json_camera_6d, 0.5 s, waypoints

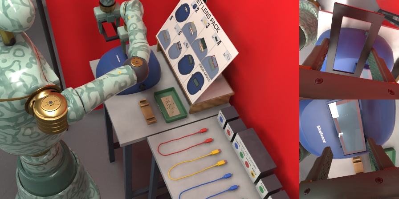R -75 -219 1596, -4 58 82, 93 -27 23, 61. L -179 -313 1658, -3 58 81, 93 -27 23, 66. Base. Camera 2249, 4 -58 -81
{"right": {"position": [-0.075, -0.219, 1.596], "rotation": [-0.356, -0.770, 0.529, 0.934, -0.272, 0.233], "gripper": 0.061}, "left": {"position": [-0.179, -0.313, 1.658], "rotation": [-0.357, -0.768, 0.531, 0.933, -0.273, 0.233], "gripper": 0.066}, "base": [0.000, 0.000, 0.000]}

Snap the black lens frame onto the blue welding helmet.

{"right": {"position": [-0.064, -0.142, 1.507], "rotation": [-0.357, -0.769, 0.530, 0.933, -0.271, 0.235], "gripper": 0.061}, "left": {"position": [-0.148, -0.289, 1.643], "rotation": [-0.357, -0.769, 0.530, 0.934, -0.273, 0.233], "gripper": 0.056}, "base": [0.000, 0.000, 0.000]}
